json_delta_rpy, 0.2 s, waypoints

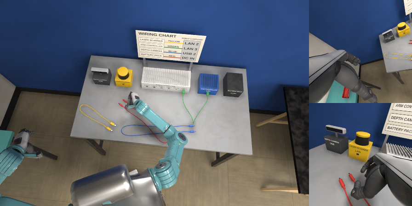R 611 -247 59, 27 47 -84, 87 -50 0, 17, tips 17 24 107, 17 68 108, 6 43 74. L 391 227 488, 0 0 -100, -100 0 0, 96, tips 15 12 123, 21 -106 124, 4 -106 125. Base. Camera -14 -151 1434, 36 -17 -92, -41 -91 1

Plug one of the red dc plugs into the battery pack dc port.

{"right": {"position": {"x": -0.9, "y": 0.4, "z": -13.0}, "rotation": {"roll": 0.0, "pitch": 0.0, "yaw": -0.1}, "grip": 0.16, "thumb": {"thumb_x": 0.0, "thumb_y": 2.0, "thumb_z": 0.0}, "index": {"index_x": -0.4, "index_y": -1.0, "index_z": 0.2}, "middle": {"middle_x": 0.0, "middle_y": 0.0, "middle_z": 0.1}}, "left": {"position": {"x": 0.0, "y": 0.1, "z": 0.0}}, "base": {"forward": -0.1, "left": -0.1, "turn_left": 0.0}}
